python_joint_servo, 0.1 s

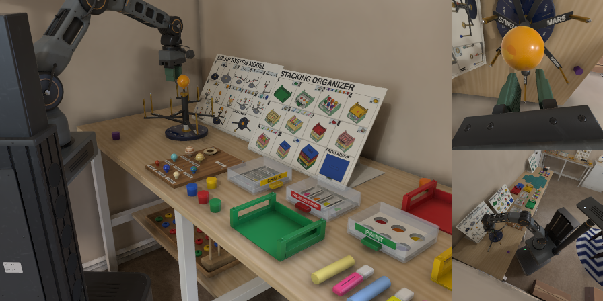R joints 37 34 80 0 66 81, 479 -318 981, 0 0 -100, -88 48 0, 26. Torso joints 469. Base. Camera -1049 -607 1285, 93 6 -37, 5 -100 -2
arm.servo_j([0.651, 0.592, 1.399, 0.004, 1.154, 1.416])
arm.gripper.move(0.026)
torso.move(0.469)
base.move(0.000, 0.000, 0.000)

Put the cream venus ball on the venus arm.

arm.servo_j([0.650, 0.546, 1.424, 0.004, 1.175, 1.417])
